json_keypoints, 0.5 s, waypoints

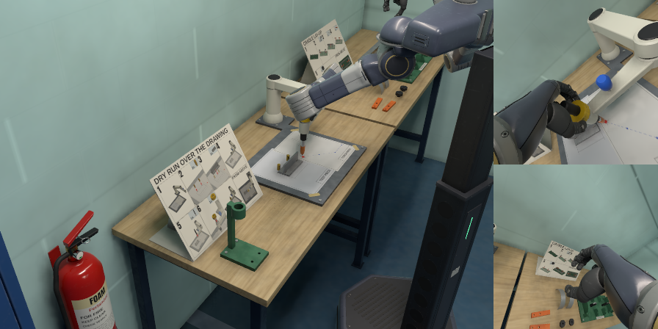R 557 -360 504, 34 0 -94, 94 0 34, 41, tips 15 19 124, 23 74 125, 6 75 125, -10 40 66, -22 39 59. L 501 153 207, 1 0 -100, -95 -31 -1, 41, tips 15 -19 124, 23 -74 125, 6 -75 124, -10 -40 60, -21 -39 55. Base. Camera -777 1390 1161, 67 -49 -56, -60 -80 0
{"right": {"points": [516.1, -360.0, 616.9, 528.7, -359.8, 493.8, 585.7, -359.8, 514.6], "thumb": [15.2, 18.8, 124.2], "index": [23.5, 74.4, 125.1], "middle": [6.0, 74.6, 125.2], "ring": [-9.9, 40.3, 65.7], "little": [-21.7, 38.8, 59.3]}, "left": {"points": [500.7, 152.9, 326.6, 472.4, 143.6, 206.4, 530.2, 162.8, 206.8], "thumb": [15.3, -18.7, 124.4], "index": [23.4, -74.3, 125.1], "middle": [6.4, -74.7, 124.5], "ring": [-9.9, -39.7, 60.2], "little": [-21.1, -39.1, 54.7]}, "base": [0.0, 0.0, 0.000]}

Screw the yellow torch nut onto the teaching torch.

{"right": {"points": [516.1, -358.9, 617.2, 528.7, -358.7, 494.1, 585.6, -358.8, 514.8], "thumb": [14.9, 18.3, 124.2], "index": [23.4, 74.2, 125.2], "middle": [6.2, 75.3, 125.3], "ring": [-10.0, 40.2, 65.7], "little": [-21.2, 38.8, 59.5]}, "left": {"points": [499.6, 152.3, 324.7, 478.7, 162.9, 204.8, 519.9, 141.8, 204.7], "thumb": [16.2, -35.6, 121.2], "index": [22.6, -66.2, 123.9], "middle": [6.4, -67.5, 122.6], "ring": [-9.9, -40.7, 57.3], "little": [-21.2, -40.4, 52.0]}, "base": [0.0, -0.1, 0.000]}
